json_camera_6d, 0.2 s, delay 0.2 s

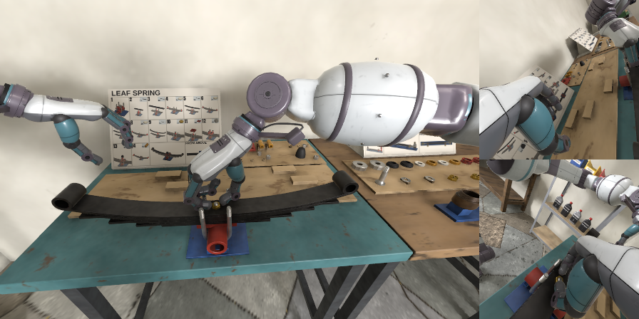R -55 102 413, -6 87 49, -92 14 -37, 6, tips 24 39 133, 26 77 135, 9 55 93. L -335 -26 483, 19 73 66, -69 57 -45, 57, tips 21 -19 153, 30 -97 155, 6 -96 155. Base. Head -4 31. Camera 396, 0 -86 -52
{"right": {"position": [-0.055, 0.102, 0.413], "rotation": [0.386, 0.474, -0.792, -0.920, 0.138, -0.366], "gripper": 0.006, "thumb": [0.024, 0.039, 0.133], "index": [0.026, 0.077, 0.135], "middle": [0.009, 0.055, 0.093]}, "left": {"position": [-0.335, -0.026, 0.483], "rotation": [0.703, 0.367, -0.609, -0.687, 0.574, -0.447], "gripper": 0.057, "thumb": [0.021, -0.019, 0.153], "index": [0.030, -0.097, 0.155], "middle": [0.006, -0.096, 0.155]}, "base": [0.000, 0.000, 0.000], "head": [-0.070, 0.542]}

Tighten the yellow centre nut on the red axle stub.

{"right": {"position": [-0.055, 0.102, 0.414], "rotation": [0.386, 0.473, -0.792, -0.920, 0.138, -0.366], "gripper": 0.003, "thumb": [0.024, 0.040, 0.133], "index": [0.027, 0.071, 0.135], "middle": [0.009, 0.055, 0.092]}, "left": {"position": [-0.335, -0.026, 0.483], "rotation": [0.703, 0.366, -0.610, -0.686, 0.574, -0.447], "gripper": 0.057, "thumb": [0.021, -0.019, 0.153], "index": [0.030, -0.097, 0.155], "middle": [0.006, -0.096, 0.155]}, "base": [0.000, 0.000, 0.000], "head": [-0.069, 0.542]}
